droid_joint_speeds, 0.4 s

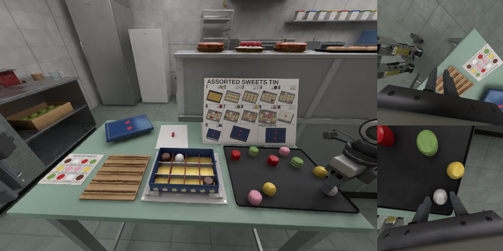R joints 78 95 -85 109 89 -84 2, 327 -471 892, 0 0 -100, 21 -98 0, 46. L joints 98 79 -73 128 107 -108 -19, 308 310 1032, 0 0 -100, 94 34 0, 16. Torso joints 374. Base. Camera 129 -9 1269, 84 -9 -54, -10 -99 0

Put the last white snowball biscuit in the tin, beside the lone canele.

[0.00, 0.00, 0.00, 0.00, 0.00, 0.00, 0.00, 0.69, 0.00, 0.00, 0.00, 0.00, 0.00, 0.00, 0.00, 0.86, 0.000, 0.000, 0.000, 0.000]
